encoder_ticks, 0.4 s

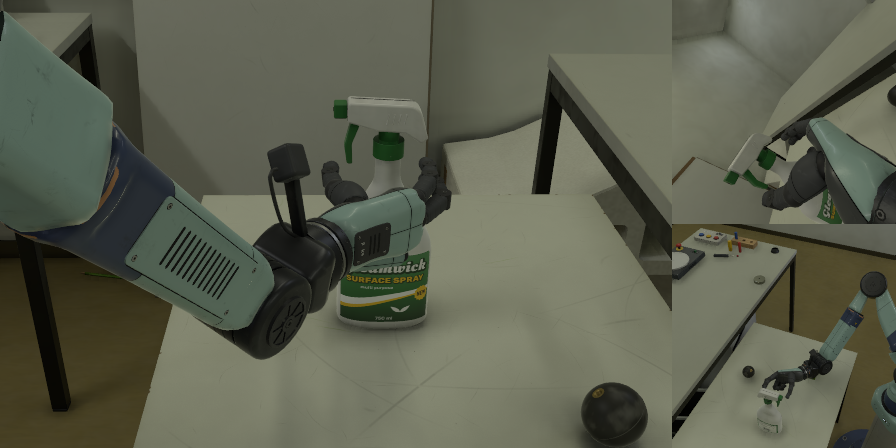R joints 85 56 53 123 122 47 -98, 522 -166 929, 71 70 0, 70 -71 -3, 80, tips 15 0 125, 23 94 126, 6 96 125, -10 40 66, -21 39 59. Camera -34 -636 1268, 64 60 -48, 69 -72 1
3015,2683,2646,3444,3435,2578,928,80,15,0,125,23,94,126,6,96,125,-10,40,66,-21,39,59

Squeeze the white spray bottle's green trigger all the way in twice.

2945,2691,2652,3433,3521,2580,867,83,15,-2,124,23,96,126,6,96,125,-10,40,66,-21,39,59
